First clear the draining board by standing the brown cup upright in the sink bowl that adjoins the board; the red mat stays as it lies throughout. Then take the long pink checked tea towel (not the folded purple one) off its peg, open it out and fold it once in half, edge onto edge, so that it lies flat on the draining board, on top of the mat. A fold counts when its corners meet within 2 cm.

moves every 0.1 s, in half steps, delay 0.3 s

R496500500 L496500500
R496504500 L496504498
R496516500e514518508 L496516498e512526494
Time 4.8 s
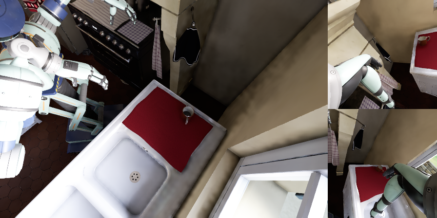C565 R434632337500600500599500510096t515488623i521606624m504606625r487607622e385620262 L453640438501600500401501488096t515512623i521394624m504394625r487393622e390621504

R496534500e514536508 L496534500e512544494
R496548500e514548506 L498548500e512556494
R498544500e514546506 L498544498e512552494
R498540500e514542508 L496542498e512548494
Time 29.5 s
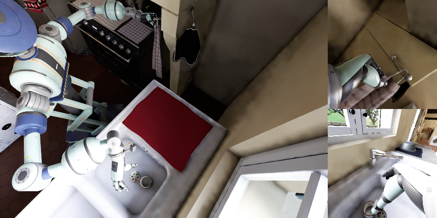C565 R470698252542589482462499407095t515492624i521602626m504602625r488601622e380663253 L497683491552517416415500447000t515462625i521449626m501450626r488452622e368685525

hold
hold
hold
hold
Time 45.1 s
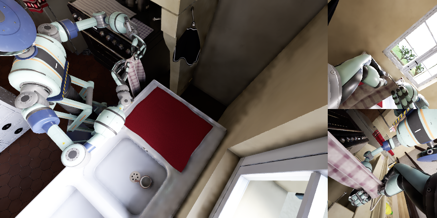C565 R457669392548471583413498550000t515538626i521552626m502552626r488547622e411675272 L467667406469513406405496531000t515460625i521448626m501449627r487452622e395687507

R552532445508518516500 L550530441504486500500
R552530445506516516500 L550530443504486500500
R552530443506516516500 L550530441504486500500
R552530445508518516500 L550530441502486500500e544498427
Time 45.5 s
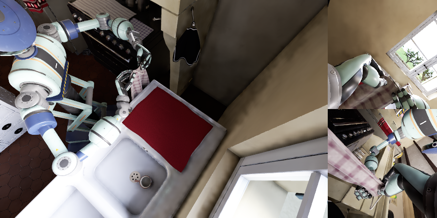C565 R469676377566475571425487565000t516538626i521552626m502552626r488547622e401679264 L479674391479515403402495521000t515461625i521448626m501449627r487452622e404684497

R552532445508518516500e510512508 L550530441502488502500e538502423
R552532445506518516500m502492496 L550528441504488502500e538504417
R552530445506518516500 L548528441504486500500e534510413
R553532447506516516500 L546528443504486500500e528516411
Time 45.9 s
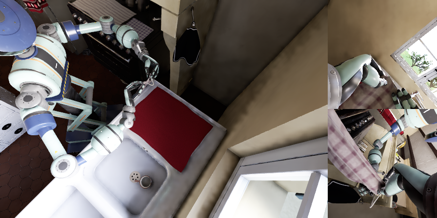C565 R481683364577480560436474573000t516539626i521552626m503549624r488547622e398682262 L492681378487517402401494512000t515461625i521448626m501449627r488452622e412681484

R547524451506514514500 L541524449502488500500e524516413
R537522459504514512500 L533520455502488500500e518520419
R525516471504510510500 L521512467e510524434
R515508482502506506500 L509506480502494500500e507520450
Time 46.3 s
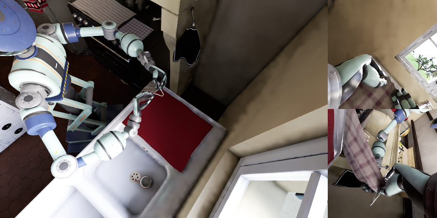C565 R494690352586486550449464578000t516539625i522552626m503549625r488547622e398683262 L504688366495519402400493504000t515461625i521448626m501449626r488452622e418680468

R506502492 L500500492e503520466
R498500498500502500500 Le501520476
hold
hold
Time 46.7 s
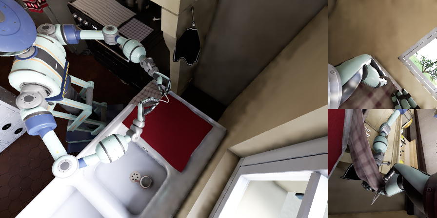C565 R499693347588490545455460580000t516539625i522552626m503549625r488547622e398684263 L509691361499520402400493500000t515461625i521448626m501449626r488453622e420681461

hold
hold
hold
L492492500
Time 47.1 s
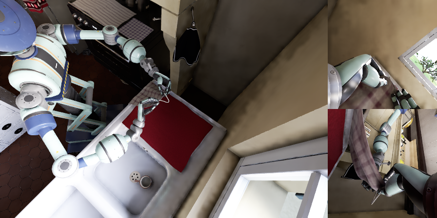C565 R498693347589490545455460580000t516539625i522552626m503549625r488547622e398684263 L509691361499520402400493499000t515461625i521448626m501449626r488453622e420680461

hold
hold
hold
hold
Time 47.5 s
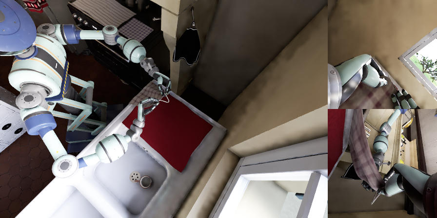C565 R498693347589490545455460580000t516539625i522552626m503549625r488547622e398684263 L509691361499520402400493499000t515461625i521448626m501449626r488453622e420680461

hold
hold
Lt504469485i498519491m503510494r500498500
Lt502488494i500502499m502498498r498488501
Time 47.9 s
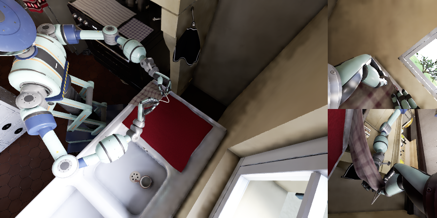C565 R498693347589490545455460580000t516539625i522552626m503549625r488547622e398684263 L509691361499520402400493499000t515461625i521448626m501449626r488453622e420680461

Lt500512499i500484500m502482500r499479501
Lt500523500i500477500m501479500r499473499
Lt500525500i499479499m502482499r501481499
Lt500515500i499487499m501488499r501491499
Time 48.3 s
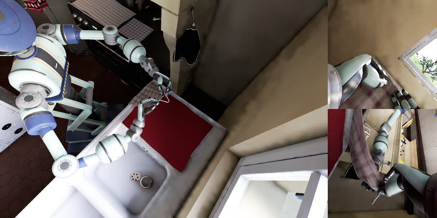C565 R498693347589490545455460580000t516539625i522552626m503549625r488547622e398684263 L509691361499520402400493499002t515461624i522444626m503444626r486441623e420680461

Lt500504500i499495499r501497500
hold
hold
hold
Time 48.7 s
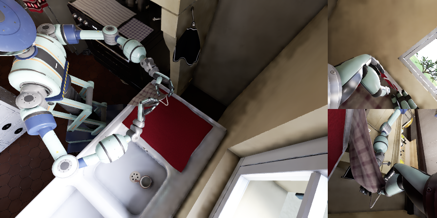C565 R498693347589490545455460580000t516539625i522552626m503549625r488547622e398684263 L509691361499520402400493499046t515484624i521423625m504423625r487423622e420680461

hold
hold
hold
hold
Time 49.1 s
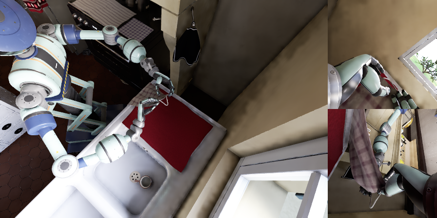C565 R498693347589490545455460580000t516539625i522552626m503549625r488547622e398684263 L509691361499520402400493499046t515484624i521422625m504422625r487422622e420680461

L490494500
L490490506
R500498500502502502500 L490486516
R504500498502504506500 L491480526
